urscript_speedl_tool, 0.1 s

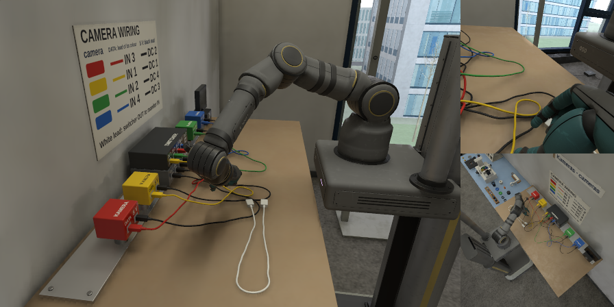R -23 415 722, -32 82 47, 83 1 55, 18, tips 13 18 105, 13 61 106, 5 37 62. Base. Camera 495, 0 41 91, 100 -1 0

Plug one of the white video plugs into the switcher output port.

speedl(in_tool([-0.070, 0.146, 0.058, -0.42, 0.01, 0.59]), a=5)
rq_move(199)
set_thumb([0.000, 0.000, 0.000])
set_index([0.000, 0.000, 0.000])
set_middle([0.000, 0.000, 0.000])
set_base([0.000, 0.000, 0.00])
